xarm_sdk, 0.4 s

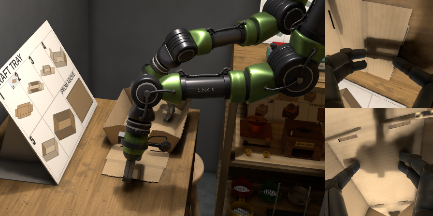R 534 7 839, 0 8 -100, -98 20 1, 73, tips 0 -46 145, 12 45 146, -12 44 146. L 555 291 835, 11 -36 -93, 7 93 -35, 43, tips 0 32 130, 12 -28 131, -12 -28 131. Camera 404 1418 1642, 6 -87 -48, -99 -10 6
right.set_servo_cartesian([533.9, 6.6, 839.4, 179.3, 4.3, -101.7])
right.set_gripper_position(492)
right.move_thumb(0.0, -45.6, 145.1)
right.move_index(11.5, 44.8, 146.1)
right.move_middle(-11.5, 44.2, 146.2)
left.set_servo_cartesian([554.6, 291.5, 834.7, -159.1, 7.5, 178.7])
left.set_gripper_position(291)
left.move_thumb(0.0, 32.3, 130.2)
left.move_index(11.5, -28.1, 130.8)
left.move_middle(-11.5, -27.9, 130.6)

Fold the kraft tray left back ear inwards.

right.set_servo_cartesian([532.6, 6.0, 828.2, 179.7, 4.8, -101.9])
right.set_gripper_position(482)
right.move_thumb(0.0, -46.6, 146.1)
right.move_index(11.5, 39.4, 148.2)
right.move_middle(-11.5, 44.5, 146.2)
left.set_servo_cartesian([554.6, 283.2, 851.1, -158.8, 7.4, 178.8])
left.set_gripper_position(201)
left.move_thumb(0.0, 25.4, 128.9)
left.move_index(11.5, -28.3, 130.4)
left.move_middle(-11.5, -28.1, 130.5)
